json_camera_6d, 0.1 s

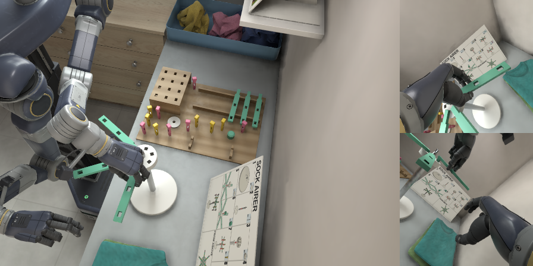R -357 268 816, 54 57 62, 84 -28 -46, 70, tips 15 4 125, 24 89 126, 6 89 125, -10 40 66, -21 39 60. L -183 127 830, 4 55 83, -97 -18 16, 15, tips 16 -30 124, 25 -60 126, 6 -60 125, -10 -43 56, -22 -42 51. Base. Camera 1893, 3 -51 -86
{"right": {"position": [-0.357, 0.268, 0.816], "rotation": [0.088, -0.773, 0.628, 0.839, -0.283, -0.465], "gripper": 0.070, "thumb": [0.015, 0.004, 0.125], "index": [0.024, 0.089, 0.126], "middle": [0.006, 0.089, 0.125], "ring": [-0.010, 0.040, 0.066], "little": [-0.021, 0.039, 0.060]}, "left": {"position": [-0.183, 0.127, 0.830], "rotation": [-0.242, 0.815, -0.526, -0.970, -0.184, 0.162], "gripper": 0.015, "thumb": [0.016, -0.030, 0.124], "index": [0.025, -0.060, 0.126], "middle": [0.006, -0.060, 0.125], "ring": [-0.010, -0.043, 0.056], "little": [-0.022, -0.042, 0.051]}, "base": [0.000, 0.000, 0.000]}

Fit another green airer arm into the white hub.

{"right": {"position": [-0.357, 0.268, 0.816], "rotation": [0.088, -0.773, 0.629, 0.839, -0.283, -0.464], "gripper": 0.071, "thumb": [0.015, 0.004, 0.125], "index": [0.024, 0.089, 0.126], "middle": [0.006, 0.089, 0.125], "ring": [-0.010, 0.041, 0.066], "little": [-0.021, 0.039, 0.060]}, "left": {"position": [-0.184, 0.130, 0.834], "rotation": [-0.243, 0.815, -0.527, -0.969, -0.184, 0.163], "gripper": 0.001, "thumb": [0.019, -0.062, 0.110], "index": [0.021, -0.042, 0.118], "middle": [0.005, -0.045, 0.118], "ring": [-0.010, -0.043, 0.056], "little": [-0.021, -0.042, 0.051]}, "base": [0.000, 0.000, 0.000]}
